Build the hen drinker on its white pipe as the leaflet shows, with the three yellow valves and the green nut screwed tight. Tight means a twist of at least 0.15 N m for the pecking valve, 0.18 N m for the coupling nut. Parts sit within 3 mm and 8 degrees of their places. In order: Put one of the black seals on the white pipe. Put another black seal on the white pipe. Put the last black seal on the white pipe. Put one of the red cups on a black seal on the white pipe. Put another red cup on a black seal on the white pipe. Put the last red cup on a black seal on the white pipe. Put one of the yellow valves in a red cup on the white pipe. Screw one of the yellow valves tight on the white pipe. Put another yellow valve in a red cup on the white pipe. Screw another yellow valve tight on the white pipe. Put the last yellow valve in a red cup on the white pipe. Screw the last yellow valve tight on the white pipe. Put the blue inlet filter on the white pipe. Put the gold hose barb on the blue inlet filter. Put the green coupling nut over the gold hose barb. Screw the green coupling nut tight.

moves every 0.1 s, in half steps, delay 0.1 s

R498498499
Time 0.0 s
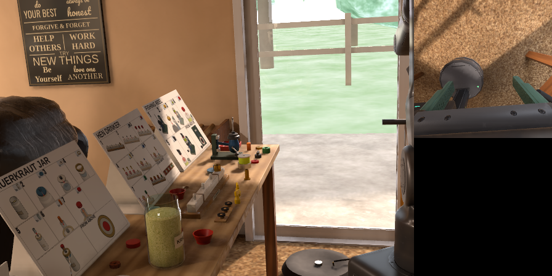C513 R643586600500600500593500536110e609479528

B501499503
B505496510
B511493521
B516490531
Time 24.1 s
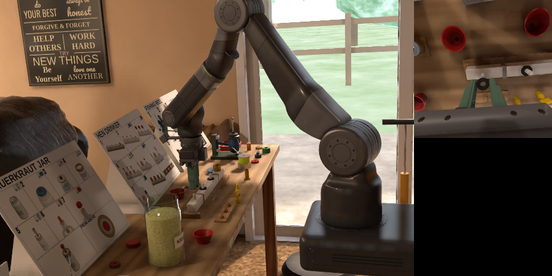C513 R480630643500600500526500596023e519500597

hold
hold
hold
R501508498517500495500
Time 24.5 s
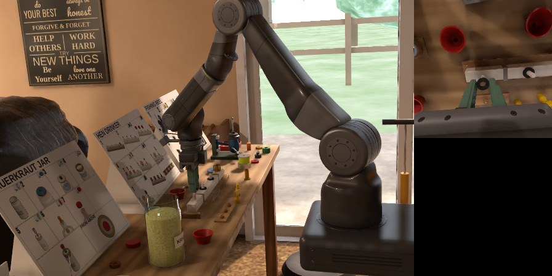C513 R480632643500600500526500596023e518502598

R502516501529500489500
R498510499521498493500
hold
R501500498502500501500
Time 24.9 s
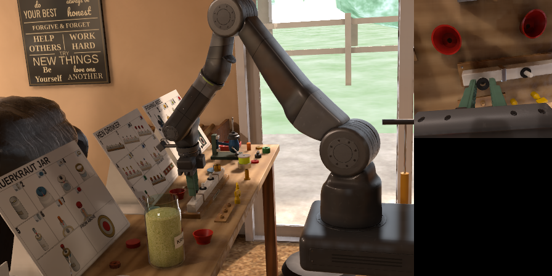C513 R480634644505599513525486596023e515502595

R501500498
hold
hold
R503506500
R503516500
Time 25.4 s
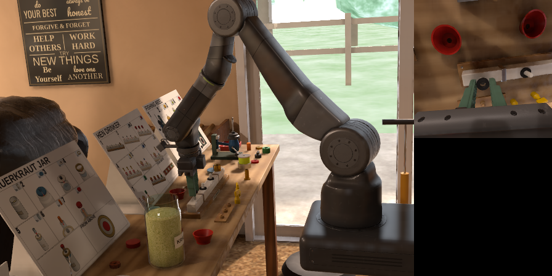C513 R480634644504599514526486596023e515502595

R501520498
R501518498
R501510498
hold
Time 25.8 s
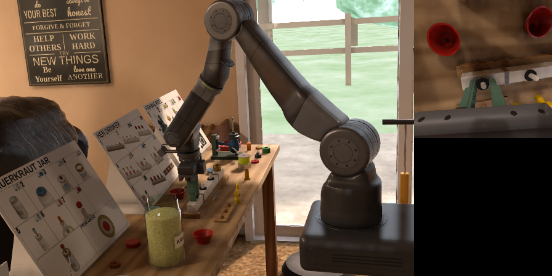C513 R480639644504599514526486596023e513505596

hold
R503500500500500500514
hold
hold
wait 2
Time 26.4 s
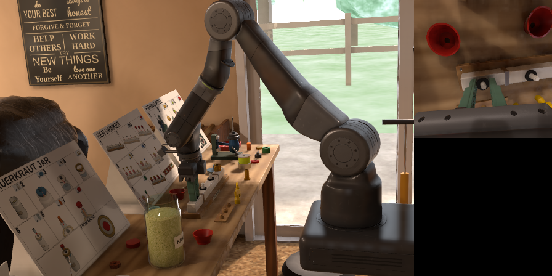C513 R480638644504599514526486596034e513505596

R501502496
hold
hold
R503474492
R504450485498500499538
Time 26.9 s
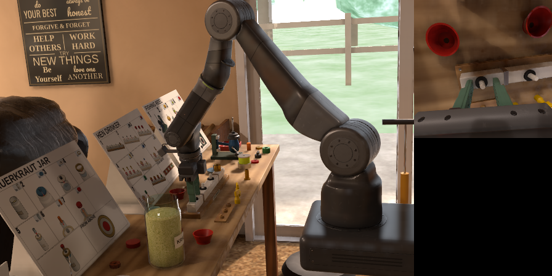C513 R480638644504599513526486596037e513505597

R508456458497500500500
R509480428496500502500
R512494405493500502500
R513500393493500502500
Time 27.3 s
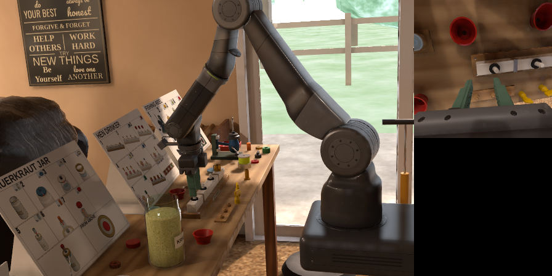C513 R481631632503599511526488596049e518498590

R514502392493500502500
R513502393490500503500
R513500396490500503500
R512502397493500502500
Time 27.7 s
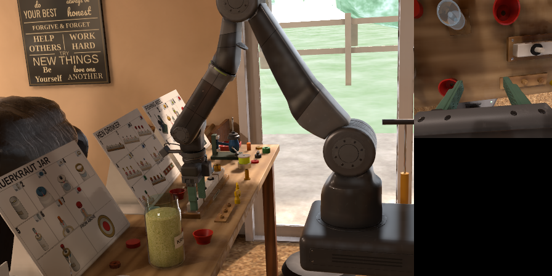C513 R484631609502600505526494596075e520493578

R512510410493500502500
R510520429493500502500
R506530457
R505534478496500502500
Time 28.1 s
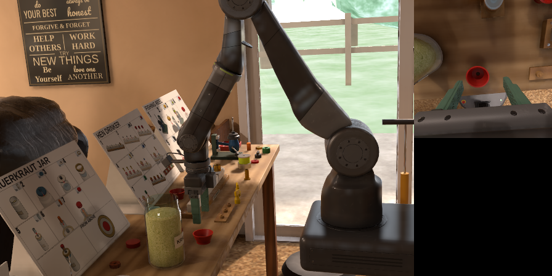C513 R486634591500600502526498597075e520492568

R502522491
hold
hold
R501518498
